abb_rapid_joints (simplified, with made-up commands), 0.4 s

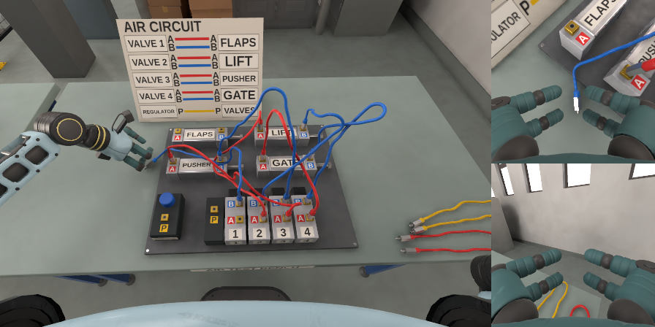R joints -43 5 40 128 126 35 -8, 277 -619 998, 48 -87 0, -87 -48 0, 26, tips 18 -21 109, 19 21 109, -19 21 109, -19 -21 109. L joints 21 61 -31 99 79 -59 60, 509 284 871, 34 -41 -84, -74 -67 2, 26, tips 19 21 109, 19 -21 109, -19 -21 109, -19 21 109. Torso joints 725. Base. Head 0 57. Camera 120 1 1411, 54 0 -84, 0 -100 0
T_ROB_R: MoveAbsJ [-42.6,5.2,39.7,128.4,125.8,35.0,-8.4], v10, fine, tool0;
T_ROB_R: g_MoveTo 26.3;
T_ROB_R: Set_thumb [18.5,-21.2,109.1];
T_ROB_R: Set_index [18.6,21.3,109.0];
T_ROB_R: Set_middle [-18.6,21.4,109.0];
T_ROB_R: Set_ring [-18.6,-21.5,108.9];
T_ROB_L: MoveAbsJ [20.7,61.0,-31.1,99.0,79.0,-59.0,59.8], v10, fine, tool0;
T_ROB_L: g_MoveTo 25.8;
T_ROB_L: Set_thumb [18.6,20.7,108.8];
T_ROB_L: Set_index [18.6,-21.3,109.2];
T_ROB_L: Set_middle [-18.6,-20.7,108.8];
T_ROB_L: Set_ring [-18.6,20.8,109.0];
Set_torso [724.5];
Set_base [0.0,0.0,0.0];
Set_head [0.0,57.1];

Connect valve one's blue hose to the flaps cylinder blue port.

T_ROB_R: g_MoveTo 26.2;
T_ROB_R: Set_thumb [18.5,-21.2,109.2];
T_ROB_R: Set_index [18.6,21.6,108.8];
T_ROB_R: Set_middle [-18.6,22.0,109.2];
T_ROB_R: Set_ring [-18.6,-21.2,108.8];
T_ROB_L: MoveAbsJ [34.8,49.5,-37.4,82.5,80.0,-77.6,59.9], v200, fine, tool0;
T_ROB_L: g_MoveTo 25.7;
T_ROB_L: Set_thumb [18.6,20.7,108.9];
T_ROB_L: Set_index [18.6,-21.2,109.2];
T_ROB_L: Set_middle [-18.6,-20.3,108.2];
T_ROB_L: Set_ring [-18.6,20.3,109.1];
Set_base [0.0,-0.1,0.0];
Set_head [-0.1,57.0];
